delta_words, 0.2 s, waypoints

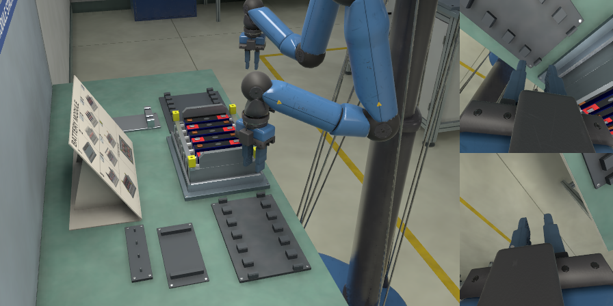R 86 778 1885, 0 100 0, -98 0 19, 24. L 64 756 1158, 0 100 0, -75 0 67, 31. Base. Camera 895, 0 53 85, 100 0 0

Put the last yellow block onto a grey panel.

done
